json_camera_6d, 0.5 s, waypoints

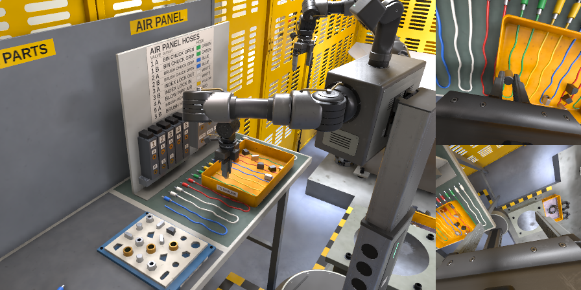R 416 -395 1840, -2 87 50, 70 -34 62, 110. L 35 110 1491, -2 86 50, 58 -40 71, 19. Base. Camera 936, 2 -87 -50
{"right": {"position": [0.416, -0.395, 1.840], "rotation": [-0.711, -0.363, 0.602, 0.703, -0.344, 0.623], "gripper": 0.110}, "left": {"position": [0.035, 0.110, 1.491], "rotation": [-0.818, -0.302, 0.490, 0.575, -0.402, 0.712], "gripper": 0.019}, "base": [0.000, 0.000, 0.000]}

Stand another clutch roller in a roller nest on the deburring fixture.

{"right": {"position": [0.416, -0.395, 1.840], "rotation": [-0.711, -0.364, 0.601, 0.703, -0.344, 0.623], "gripper": 0.110}, "left": {"position": [-0.052, 0.199, 1.339], "rotation": [-0.823, -0.291, 0.488, 0.568, -0.406, 0.716], "gripper": 0.000}, "base": [0.000, 0.000, 0.000]}
